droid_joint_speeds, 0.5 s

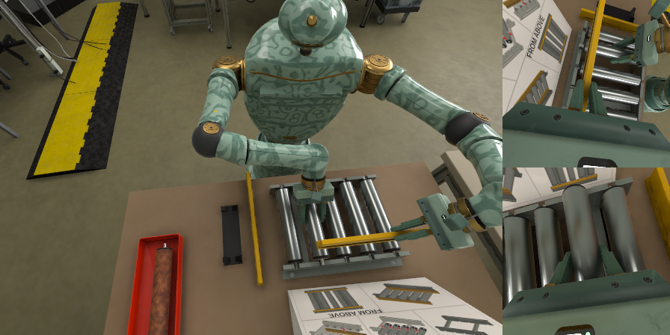R joints 114 9 -104 105 -148 91 68, 556 34 874, 57 8 -82, 13 -99 0, 49. L joints 106 42 -69 72 -102 107 -84, 634 208 1011, 8 -59 -81, -99 -13 0, 11. Torso joints 192. Base. Camera 781 -136 1583, -50 -3 -87, -2 100 -2

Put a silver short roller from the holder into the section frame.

[-0.09, -0.03, -0.07, -0.02, -0.10, -0.03, 0.07, 0.64, 0.00, 0.00, 0.00, 0.00, 0.00, 0.00, 0.00, 1.00, 0.000, 0.000, 0.000, 0.000]
